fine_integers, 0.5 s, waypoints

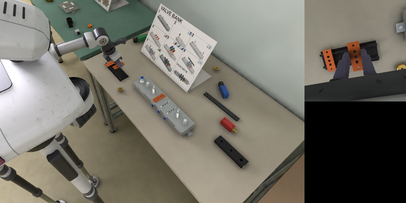R 573 296 69, 30 1 -95, 2 -100 0, 25. Base. Camera 180 -537 937, 36 48 -80, 80 -60 0
57347,29621,6941,-31003,-292,-4774,2476,0,0,0

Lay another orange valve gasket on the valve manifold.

58781,11468,13937,-31024,-295,-4785,0,-5,3,1
